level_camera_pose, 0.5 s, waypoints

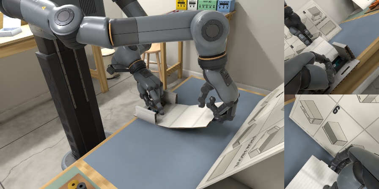R 155 343 463, -33 91 26, 71 42 -56, 33, tips 17 26 123, 26 75 124, 6 75 124, -13 40 64. L 1 422 603, 14 97 -19, -60 24 76, 0, tips 35 -77 95, 30 -110 121, 6 -40 64, -13 -37 60. Base. Camera 418, -4 52 85, 100 8 0
R539586366467591526571542444033t500500500i500500500m500500500r500500500 L500605401514597481440524576000t500500500i500500500m500500500r500500500 B500500500

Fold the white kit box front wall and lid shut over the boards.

R537583366465590527571544445038t500493501i500499500m500499500r500500503 L500607401513598484439521577000i499508502m500501500r500500501
